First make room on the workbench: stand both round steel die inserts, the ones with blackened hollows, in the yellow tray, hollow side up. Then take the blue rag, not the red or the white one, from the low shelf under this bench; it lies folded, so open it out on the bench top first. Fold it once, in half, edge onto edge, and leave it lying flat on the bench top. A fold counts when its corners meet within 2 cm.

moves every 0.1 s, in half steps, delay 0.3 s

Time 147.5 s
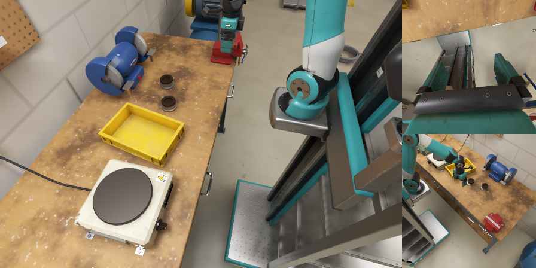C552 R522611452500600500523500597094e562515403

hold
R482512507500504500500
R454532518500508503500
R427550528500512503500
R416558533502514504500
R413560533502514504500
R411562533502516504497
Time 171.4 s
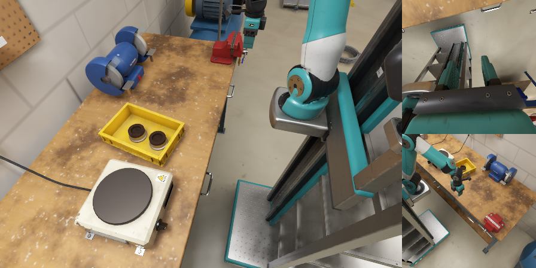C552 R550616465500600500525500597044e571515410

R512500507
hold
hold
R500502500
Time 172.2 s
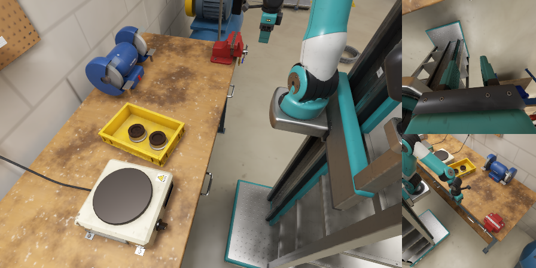C552 R561616472500600500527500596044e573516413

R500542500e500542500
R498550499e499546504
R500554500e500546507
R500548500e499544504
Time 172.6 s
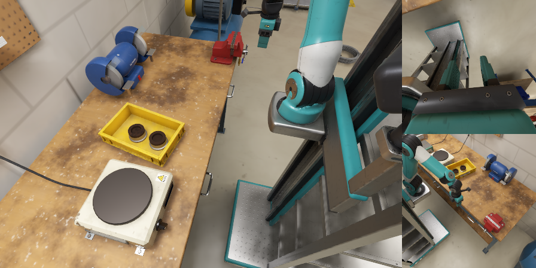C552 R561624472500600500527500596044e573523413

R500544500e500544500
R498544499e500544500
R500542500e500544500
R500542500e500542500
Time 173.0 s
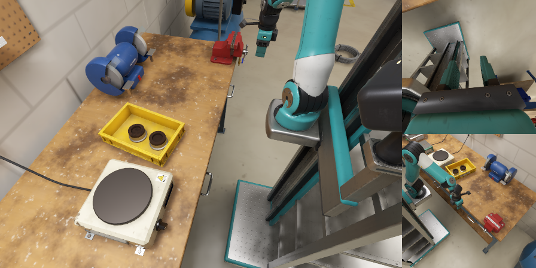C552 R561634472500600500527500596044e573533414

R500538500e501542498
R500542500e500544500
R500542500e500544500
R500542500e500542500
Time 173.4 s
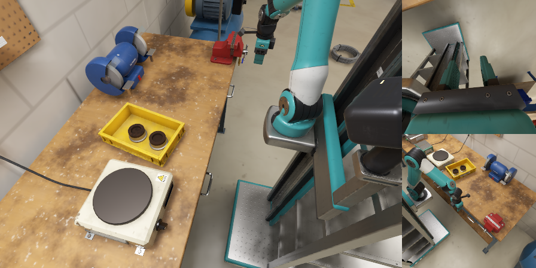C552 R561643472500600500527500596044e573542414

R501542498e500544500
R501544498e500544500
R500544500e499542502
R500542500e499542502
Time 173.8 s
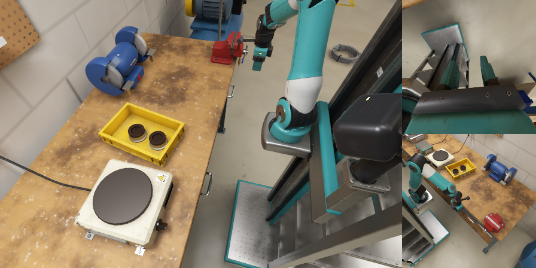C552 R561653472500600500527500596044e573551414

R500542500e500542500
R500538500e501542498
R500540500e500542500
R500542500e500542500
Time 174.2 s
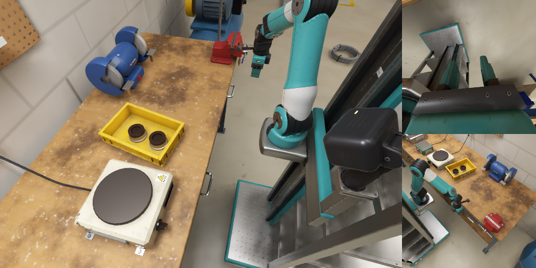C552 R561662471500600500527500596044e573560414

R500542500e500542500
R500540500e500542500
R500540500e500542500
R500540500e500542500
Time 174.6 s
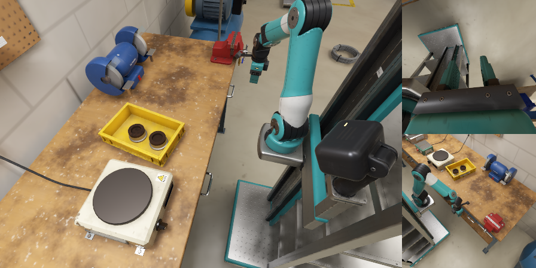C552 R561670472500600500527500596044e573569414

R500540500e501542498
R498534499e501542496
R498524499e502534491
R500516500e501522496
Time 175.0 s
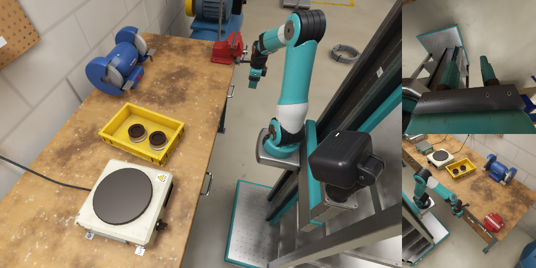C552 R561679472500600500527500596044e573578414

hold
hold
hold
R500504500
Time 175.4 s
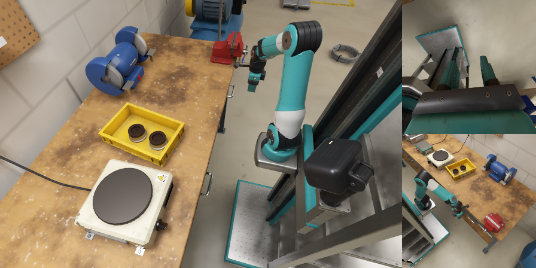C552 R561682472500600500527500596044e573583412

R501510498e500510500
R501518498e500518500
R500526500e500528500
R500534500e500536500
R500544500e499544502
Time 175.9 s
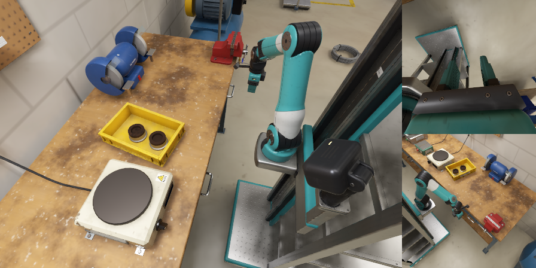C552 R561685471500600500527500596044e573585413

R500550500e499546504
R500552500e498546506
R498550499e499546504
R498544499e499544502
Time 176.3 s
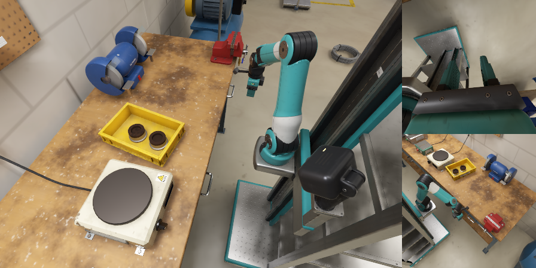C552 R561693472500600500527500596044e573593413

R500542500e500542500
R500542500e502542501
R500542500e500542500
R500542500e500542500
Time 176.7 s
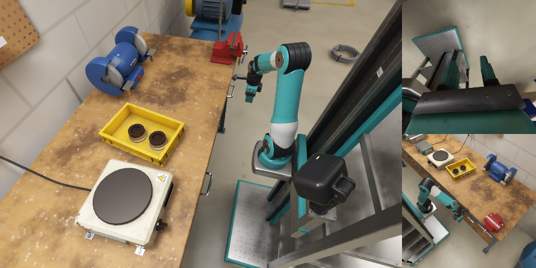C552 R561703472500600500527500596044e573602414

R500540500e500542500
R501540498e501542498
R500542500e500542500
R500544500e500544500
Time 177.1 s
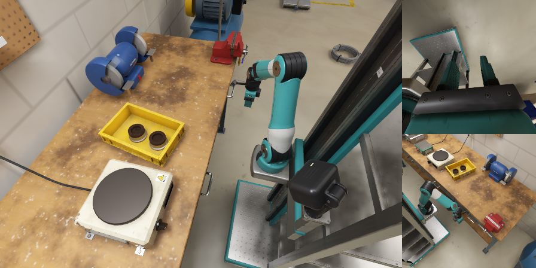C552 R561712472500600500527500596044e573611414

R500544500e500544500
R500544500e500544500
R500544500e500544503
R500540500e500542500
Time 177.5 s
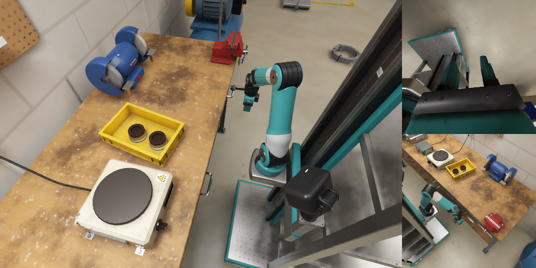C552 R561721472500600500527500596044e573620414

R500540500e501542498
R500544500e500544500
R500544500e500544500
R500542500e500544500
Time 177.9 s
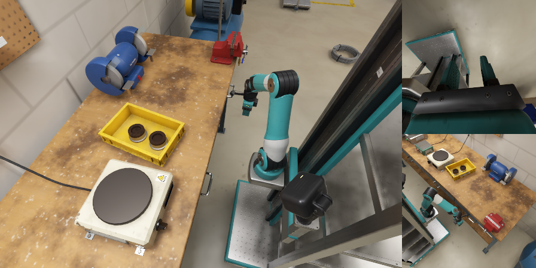C552 R561730472500600500527500596044e573629414

R500542500e500544500
R500542500e500542500
R501542498e500542500
R501538498e501540498
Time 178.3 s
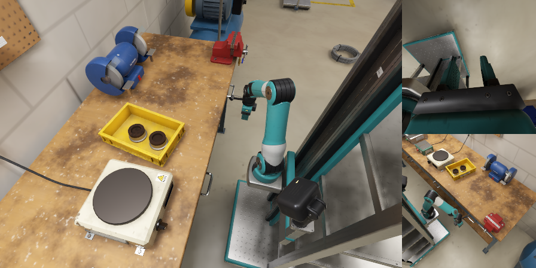C552 R561740472500600500527500596044e573639414

R500532500e501538496
R500524500e502534494
R500516500e501522496
hold
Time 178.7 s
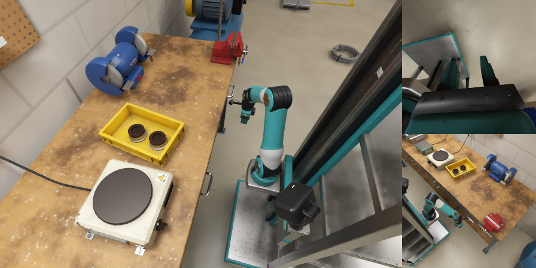C552 R561748472500600500527500596044e573647413

hold
hold
R500504500
R500510500e500510500
R498520499e500520500
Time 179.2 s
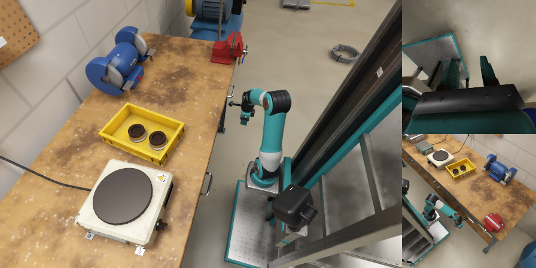C552 R561750472500600500527500596044e573650412

R498528499e500530500
R500536500e500536500
R500544500e500542503
R500552500e500546507
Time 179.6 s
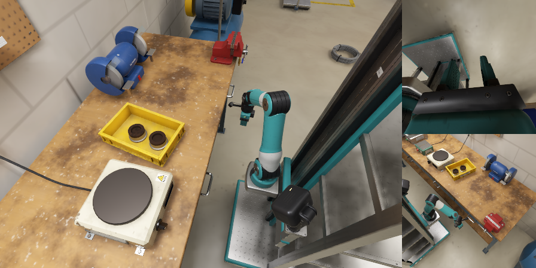C552 R561753471500600500527500596044e573653413

R500550500e499544504
R500546500e500544503
R500542500e500542500
R500544500e500544500
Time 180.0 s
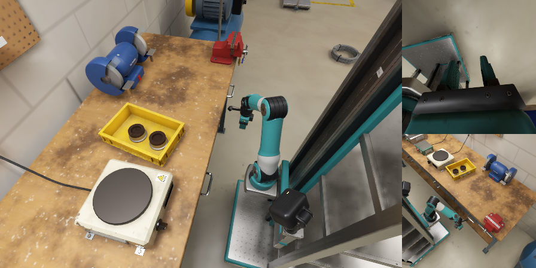C552 R561762472500600500527500596044e573662414

R501542498e500544500
R500544500e500544500
R500542500e500544500
R500544500e500544500
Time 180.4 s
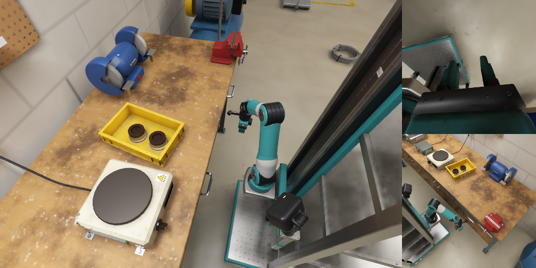C552 R561772472500600500527500596044e573672414

R500544500e500544503
R500544500e500544503
R500540500e500542500
R500538500e501540498
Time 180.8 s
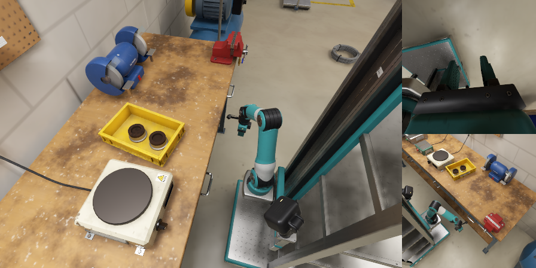C552 R561781472500600500527500596044e573681414

R500540500e500540500
R500540500e500540500
R500542500e500542500
R500542500e500542500
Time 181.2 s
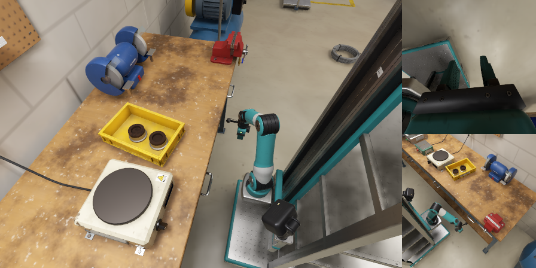C552 R561790472500600500527500596044e573690414

R500542500e500542500
R500540500e500540500
R500542500e500542500
R500542500e500542500
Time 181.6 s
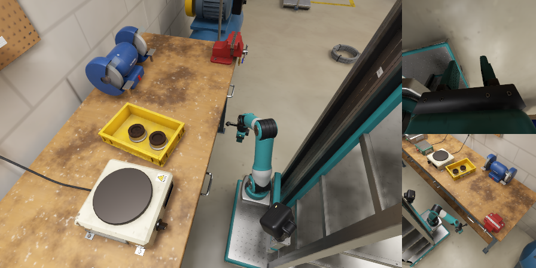C552 R561799472500600500527500596044e573698414

R500540500e500540500
R500538500e501540498
R500538500e501542498
R500534500e501542496
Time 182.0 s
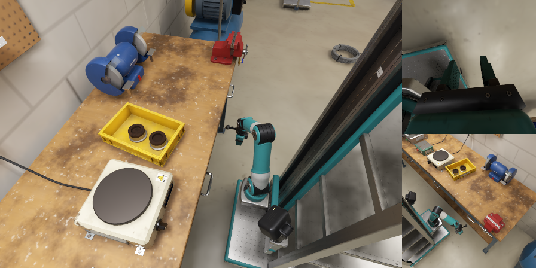C552 R561807472500600500527500596044e573707414

R500526500e503536492
R501518498e501526496
R500508500
hold
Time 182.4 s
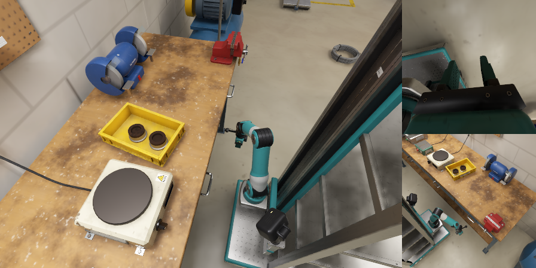C552 R561815472500600500527500596044e573716413

hold
hold
R470502507
R440502518
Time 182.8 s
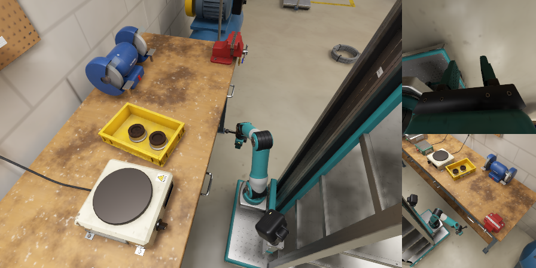C552 R561817472500600500527500596044e573717413

R413502523
R403502523
R393504523
R395504522
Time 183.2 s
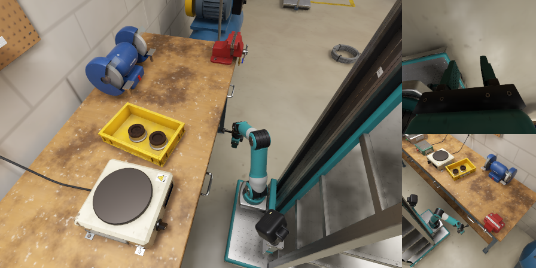C552 R551817475500600500527500596044e569718416

R394504516
R392504512
R392504505
R394504499
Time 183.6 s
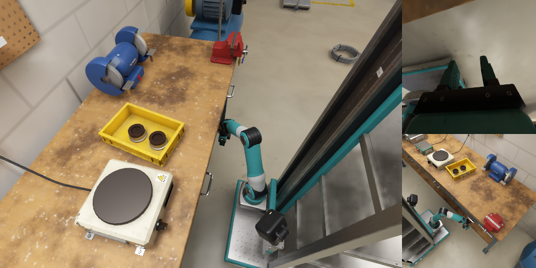C552 R528817479501600500528500596044e558723422

R396504490
R393506483
R397508478
R393510476
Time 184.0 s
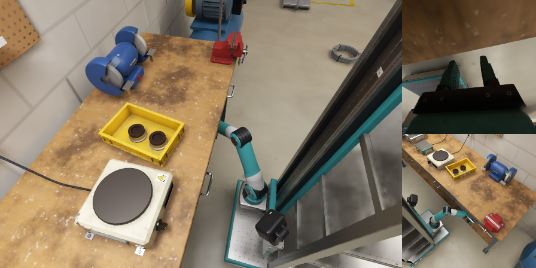C552 R505818479501600500527500596044e546729425

R397508471
R395508467
R399508465
R402510465
